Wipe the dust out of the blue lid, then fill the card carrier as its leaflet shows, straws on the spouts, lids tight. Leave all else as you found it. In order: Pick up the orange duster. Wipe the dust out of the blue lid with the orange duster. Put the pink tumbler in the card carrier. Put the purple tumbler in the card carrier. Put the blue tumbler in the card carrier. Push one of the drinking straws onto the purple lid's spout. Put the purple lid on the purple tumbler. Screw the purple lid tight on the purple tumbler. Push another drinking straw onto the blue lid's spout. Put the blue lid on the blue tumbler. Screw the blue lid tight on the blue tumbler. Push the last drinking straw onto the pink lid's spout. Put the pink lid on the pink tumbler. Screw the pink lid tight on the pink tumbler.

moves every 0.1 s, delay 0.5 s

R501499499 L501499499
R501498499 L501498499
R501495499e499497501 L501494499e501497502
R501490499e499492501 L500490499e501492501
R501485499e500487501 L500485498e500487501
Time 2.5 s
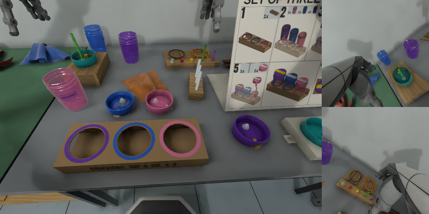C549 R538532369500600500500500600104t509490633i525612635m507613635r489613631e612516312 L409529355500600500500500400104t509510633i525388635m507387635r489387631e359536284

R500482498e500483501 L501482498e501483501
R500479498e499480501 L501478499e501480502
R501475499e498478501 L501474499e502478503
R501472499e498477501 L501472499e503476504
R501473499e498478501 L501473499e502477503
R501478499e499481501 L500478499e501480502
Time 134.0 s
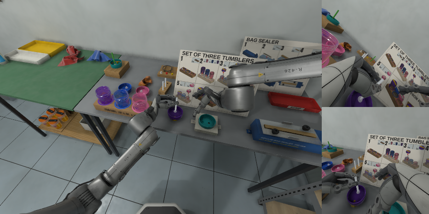C549 R540614355452587513526500597101t509493634i526609636m507610635r489543571e628527300 L518624369595518526526500404004t517461635i526441636m506441636r489455563e432639260

Lt500492498
Lt500492498
L499500499t500492498
L500501499t500492498
L500502499t500492498
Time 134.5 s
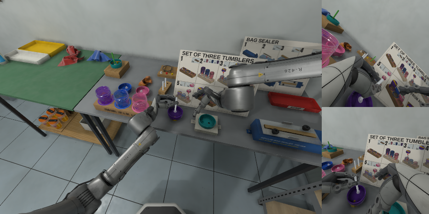C549 R540614355452587513526500597101t509493634i526609636m507610635r489543571e628527300 L518624369595518526526500404004t517461634i526441636m506441636r489455563e432639260

L499502499t500492498
L499502499t500492498
Lt500492497
L499501498t500492497
Lt500492498
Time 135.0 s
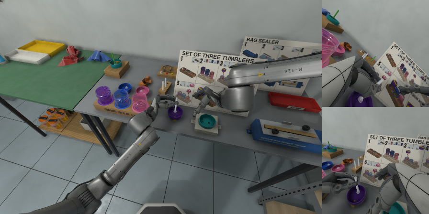C549 R540614355452587513526500597101t509493634i526609636m507610635r489543571e628527300 L518624369595518526526500404004t517461635i526441636m506441636r489455563e432639260

L499500499t500492498
Lt500492498
Lt500490497i499504499
L499501499t500488496i498506498m500505497r500500499
Lt500488496m500506497r500499498
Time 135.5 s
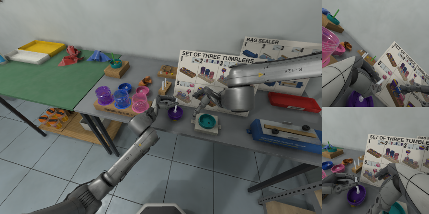C549 R540614355452587513526500597101t509493634i526609636m507610635r489543571e628527300 L518625369595518526526500404004t517461634i526441636m506441636r489455563e432640260

L499502499t500488496
L499503499t500488497r500499498
Lt500489497
Lt500489497
Lt500489496
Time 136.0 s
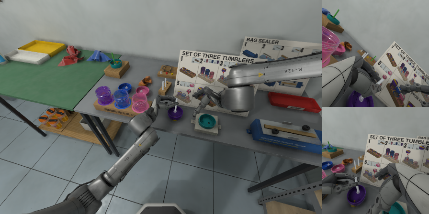C549 R540615355452587513526500597101t509493634i526609636m507610635r489543571e628527300 L518625369595517526526500404004t517460634i526441636m507441636r489455563e432640260

Lt500488496
Lt500485495i498508498m499507497
L499503499t502475490i497513495m499512494r500501501
L499505499t503467484i496518492m498517491
L499508498t503467484
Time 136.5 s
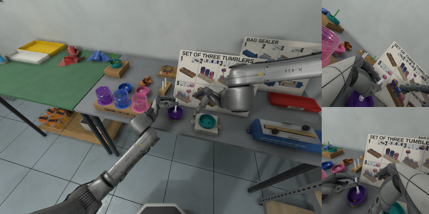C549 R540614355452587513526500597101t509493634i526609636m507610635r489543571e628527300 L518625369595517526526500404004t517460635i526441636m507441636r489453560e432640260

L499509498t503466484r500499499
L499510499t503467484i495518492
L499511500t503467484
Lt503467484
Lt504467484i492517492
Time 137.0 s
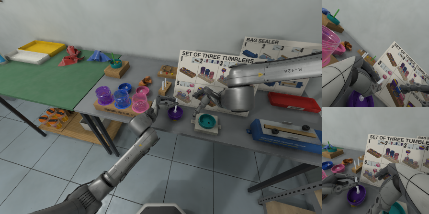C549 R540614355452587513526500597101t509493634i526609636m507610635r489543571e628527300 L519626369595517526526500404002t517459634i526441636m509441636r489454561e432640260

Lt504467484
Lt504467484
Lt504468485
L499506500t503472487i496517493m495516492
L499503499t503474489i496515494m495514493
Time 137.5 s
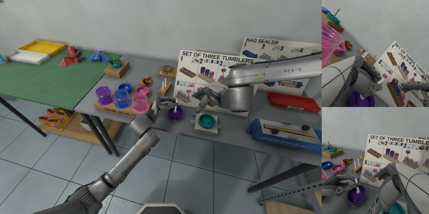C549 R540614356452587513526500597101t509493634i526609636m507610635r489543571e628527301 L519627369595516526526500403002t517459634i530442636m510441636r489453560e433640259

L499498499t503476490i496514494m496513493
L499491499t502478491
L499484499t502479492i497513495m500513494
L499479498t502479492m500511495e495496510
L499482498t502479492i497512495m499510495
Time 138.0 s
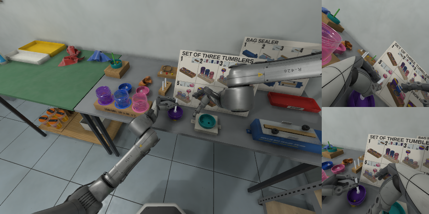C549 R540615356452587513526500597101t509493634i526609636m507610635r489543571e628527301 L519627369595517526526500404002t517459634i527441636m508440636r489453560e433640259

L499486499t502479492m498510495
L500492500t501480492
Lt501480493i497511496
L499499499t501480493
Lt501480493
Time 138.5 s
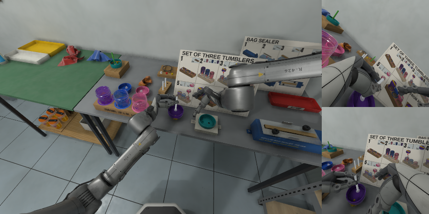C549 R540614355452587513526500597101t509493634i526609636m507610635r489543571e628526300 L518620369595518526526500404003t517460634i526441636m508441636r489453560e431639261

Lt501480493m499509496
R499499499 Lt501480493
R501494498 L499497499t500480493
R504487497 L500494499t500480492
R509477494 L500490499t500480492
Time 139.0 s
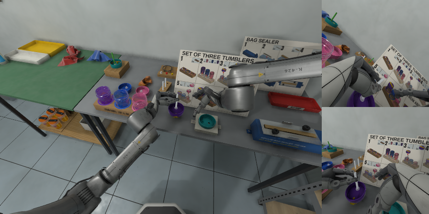C549 R540614355452587513526500597101t509493634i526609636m507610635r489543571e628527300 L519618369595518526526500404003t517460634i526441636m507441636r489453560e431639262

R513468492 L500487498t500480492
R512468492 L499486498t500481492
R508475493 L499489499t499481493
R504486496 L499494500501500499500t499480493
Lt499480493
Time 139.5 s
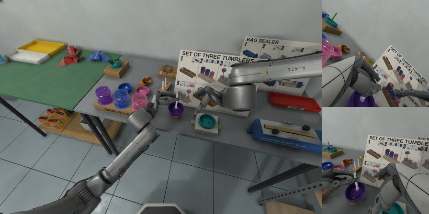C549 R542611354452587513526500597101t509493634i526609636m507610635r489543571e630523296 L519617369595518526526500404003t517460634i526441636m506441636r489453560e431638263

Lt499480493
Lt499480493
Lt498480493
Lt498480493
Lt498480492 B498500500
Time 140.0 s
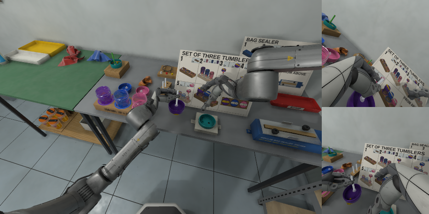C549 R546599352452587513526500597101t509493634i526609636m507610635r489543571e634517288 L519612369595517526526500404003t517460634i525441636m506441636r489453560e431638265

Lt498480492 B488502500
Lt498480492 B473505500
Lt497480493 B462508501
Lt497480493 B461508501
Lt497480493 B470506500
Lt497480492
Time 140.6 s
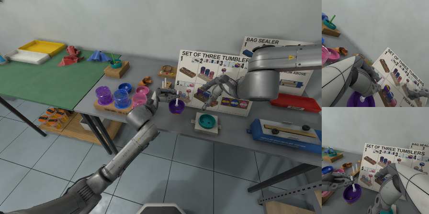C549 R547599352452587513526500597101t509493634i526609636m507610635r489543571e634516288 L519612369595517526526500404003t517460634i525441636m506441636r489453560e431638264

Lt497480492
Lt497480492
Lt496480493
Lt496480493
Lt496480492
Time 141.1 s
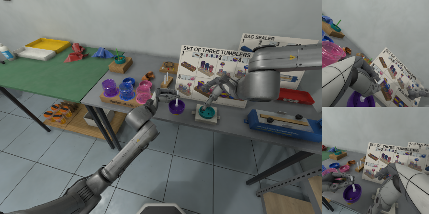C548 R547598352452587514526499597101t509493634i526609636m507610635r489543571e635517291 L519611369595516526526501404003t517460634i525441636m506441636r489453560e432638267

Lt496480492
Lt496480492
Lt495480492
Lt495480492
Lt495480492
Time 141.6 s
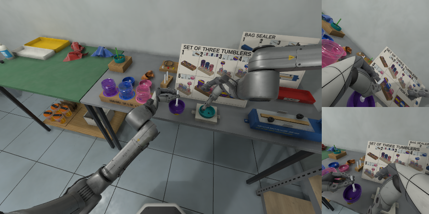C549 R546599352452587513526500597101t509493634i526609636m507610635r489543571e634516288 L519612369595517526526500404003t517460634i525441636m506441636r489453560e431638264

R498498498 L498498498t495480492
R496498499499502502500 L495498499498500498500t494480492i498512495
R493498500497504505500 L491497500496499495500t494480492
R488498500494506509500 L486496500494499491500t494480493
R484496499492508511500 L482494500492499489500t494480493
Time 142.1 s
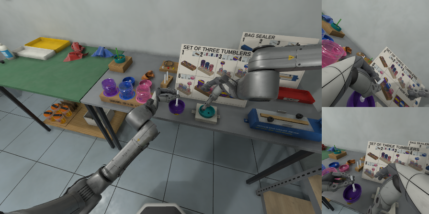C549 R546600352452587513526500597101t509493634i526609636m507610635r489543571e634516288 L519612369595517526526500404003t517460634i525441636m506441636r489453560e431638264

R483495499492509513500 L479493501490498488500t494480493m500508496
R482495499492509513500 L478493500490498488500t494479492
R482497498491509513500 L479493500490498488500t494479492
R482496498491510513500 L479493500490499488500t495479492
R482496499492510514500 L479494500490499487500t495479492
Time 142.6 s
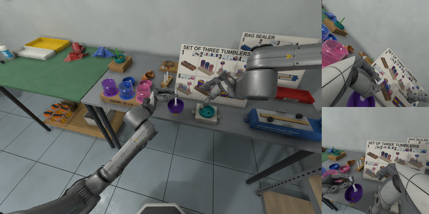C549 R544599352446584512530506595101t509493634i526609636m507610635r489543571e633517289 L516611369596511526527493404003t517461634i527442636m506442636r489453560e430638263

R482496499492509514500 L479493500490498487500t495479492
R482497498492509513500e494506509 L480493500490498488500t495480492e493500497
R482496498491509513500 L480492500490498488500t495479492e491499498
R481497498491510513500 L479493500490498488500t495480492e493499497
R482497498491510513500 L479493500490499487500t495480493
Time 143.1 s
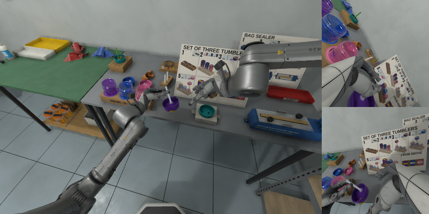C549 R533596352428569510543532584101t509493634i526609636m507610635r489543571e631521294 L504607370596494528525468409003t517461634i527443636m507442636r489453560e425639260

R482496497492509513500 L480493500490499487500t495480493
R482496498492509514500 L480493499490498488500t495479493
R481496498492509514500 L480493499490498488500t495479492
R481497498492510513500 L480493500491498488500t495479492
R481497497492510513500 L480493500491499488500t495479492
